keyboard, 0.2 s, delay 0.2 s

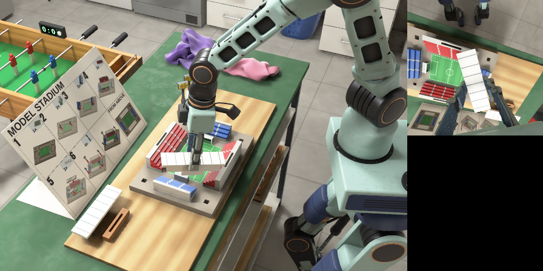R -28 871 879, -12 99 0, 14 2 -99, 44. Base. Camera 1016, 0 67 74, 100 0 0

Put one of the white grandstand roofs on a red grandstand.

> d24 r3 w19 i1 q17 x8
